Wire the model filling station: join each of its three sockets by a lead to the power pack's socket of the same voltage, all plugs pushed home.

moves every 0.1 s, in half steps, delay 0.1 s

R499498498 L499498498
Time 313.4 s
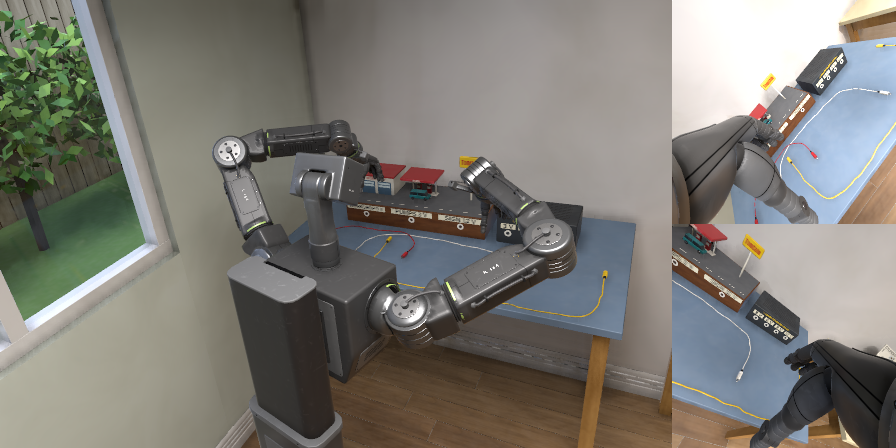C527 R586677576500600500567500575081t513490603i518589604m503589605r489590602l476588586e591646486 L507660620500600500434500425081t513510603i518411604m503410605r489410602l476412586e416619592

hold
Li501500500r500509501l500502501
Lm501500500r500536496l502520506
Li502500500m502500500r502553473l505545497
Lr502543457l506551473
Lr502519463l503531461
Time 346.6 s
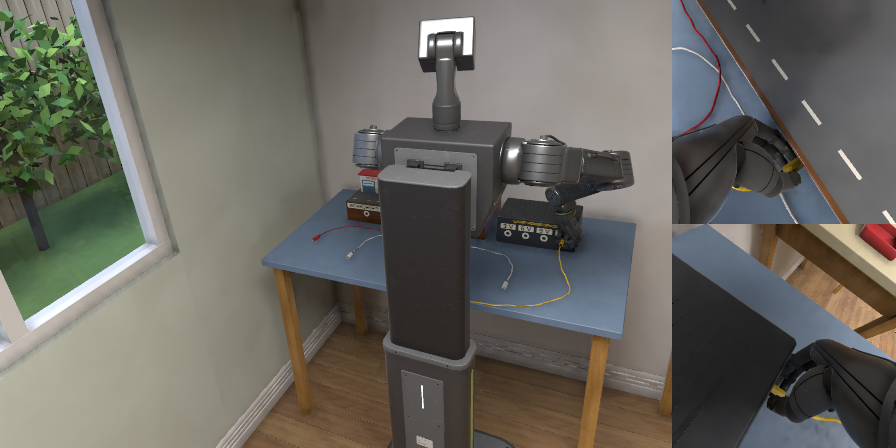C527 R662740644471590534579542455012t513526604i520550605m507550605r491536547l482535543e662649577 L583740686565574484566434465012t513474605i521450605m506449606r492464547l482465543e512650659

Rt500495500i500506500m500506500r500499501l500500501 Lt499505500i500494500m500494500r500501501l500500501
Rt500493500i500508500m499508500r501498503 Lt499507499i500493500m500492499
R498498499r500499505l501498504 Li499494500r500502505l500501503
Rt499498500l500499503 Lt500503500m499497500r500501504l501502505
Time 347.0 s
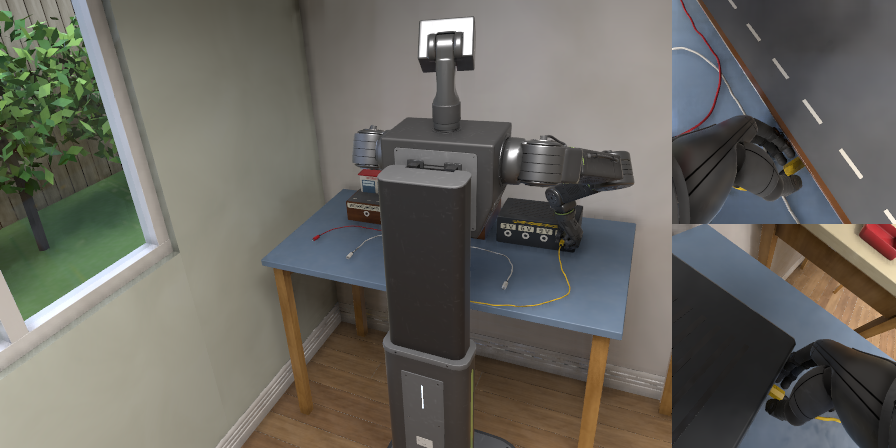C527 R662740644471590534579542455022t513521605i520556605m507556605r491535548l481535543e661649577 L583740686565574484566434466022t513478605i521444605m506444605r492465548l482465543e512650659

Rm499501500r500500502l500499504
Rr500500502l500499503 Li500499500r500500502l500500503
Ll500500501
Rr500500502l501500502 Lr500500502l500500502
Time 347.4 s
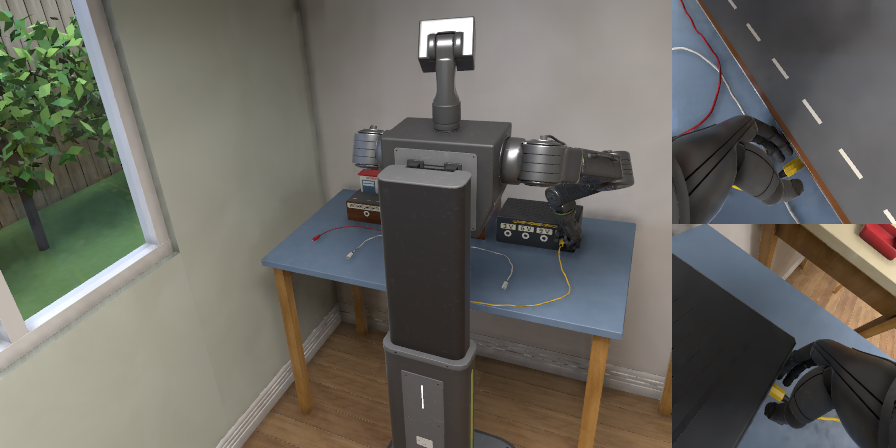C527 R662740644471590534579542455028t513519605i520559605m505559605r492534553l482533548e661649577 L583740686565574484566434466028t512482605i520441605m505441605r492466552l482467548e512650659

R499496496r500500502 L497496497
R498484484 L483486492r500500502
R498470469 L469474486
R494458454 L458462474e449466512
R486450442 L454456461
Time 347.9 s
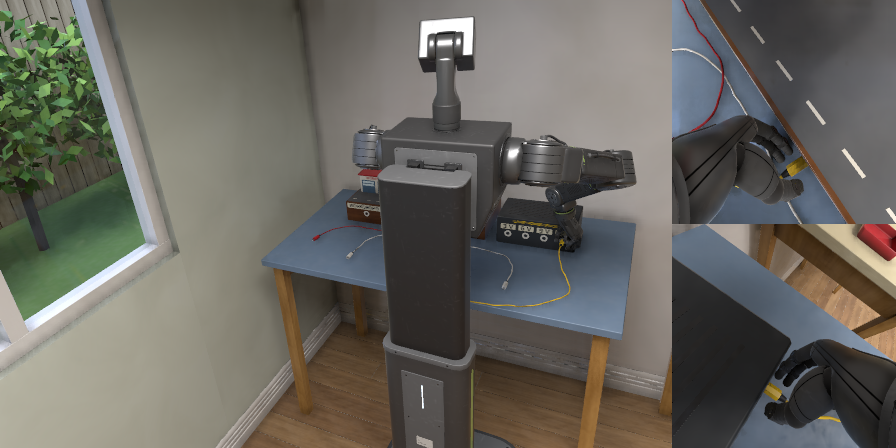C527 R661738643471590534579542455028t513519605i520559605m505559605r492534555l482533550e663648576 L581739685565574484566434465028t512482605i520440605m505441605r492466555l482467550e510649660

R477444430e542458447 L452450445
R468442422 L453446432
R462442419 L453444426
R460446422 L457448427
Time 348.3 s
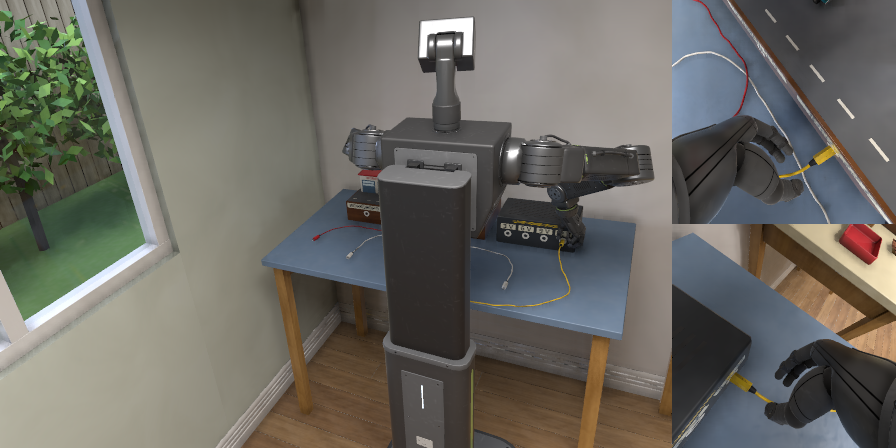C527 R659731634472590534579542455028t513519605i520559605m505559605r492534555l482533550e669642567 L575732679565574484566434465028t512482605i520440605m505441605r492466555l482467550e500643661

R464456437 L465458441
R476470457 L476470457
R485484475 L487482475
L494492487
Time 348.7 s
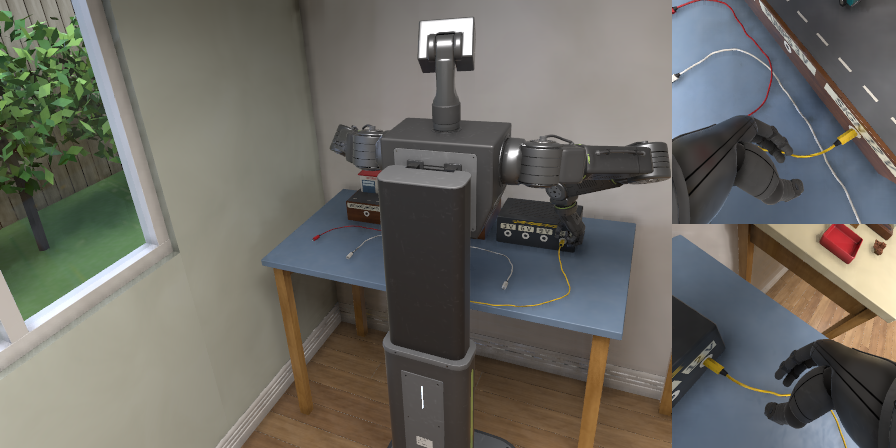C527 R654723623472590534579542455028t513519605i520559605m505559605r492534555l482533550e674638559 L569725669565574484566434465028t512482605i520440605m505441605r492466555l482467550e492640660

hold
hold
hold
hold
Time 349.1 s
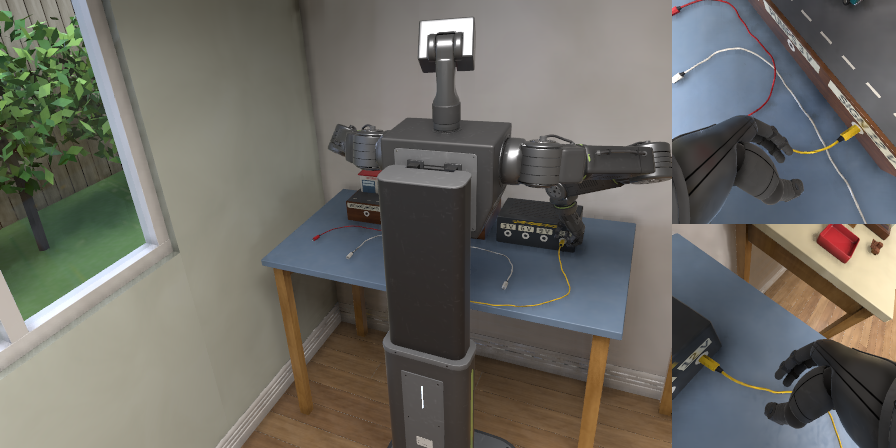C527 R653723622471590534579542455028t513519605i520559605m505559605r492534555l482533550e674638558 L568724668565574484566434465028t512482605i520440605m505441605r492466555l482467550e491639660

hold
B500503500
B500511500
B500522500
B500534500
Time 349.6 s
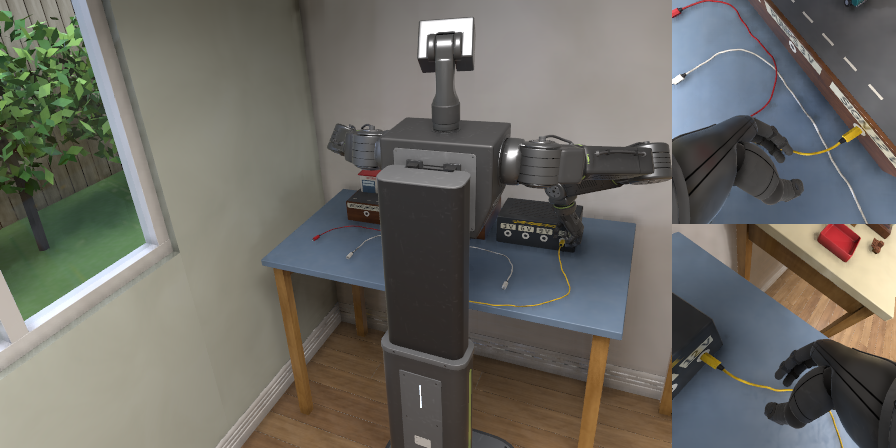C527 R650723624471589534578543455028t513519605i520559605m505559605r492534555l482533550e670638560 L566724669565574484567434465028t512482605i520440605m505441605r492466555l482467550e487639662

B499545501
B499554501
B499560501
B499564501
